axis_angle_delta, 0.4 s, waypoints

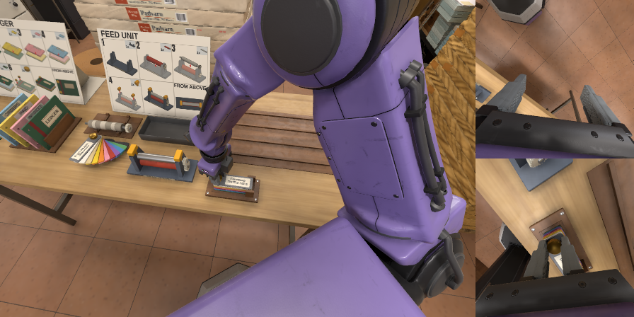R 411 -117 64, 0 0 -100, 59 -81 0, 24. L 371 416 253, 0 0 -100, 0 100 0, 94. Base. Head -27 56. Camera 113 -32 617, 50 -25 -83, -45 -89 0

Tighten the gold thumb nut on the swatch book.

right position: 0.0 0.0 0.0; rotation: -0.04 0.08 1.00 0.4; gripper: 4.0
left position: 0.0 0.0 0.0
base: 0.0 0.0 0.0
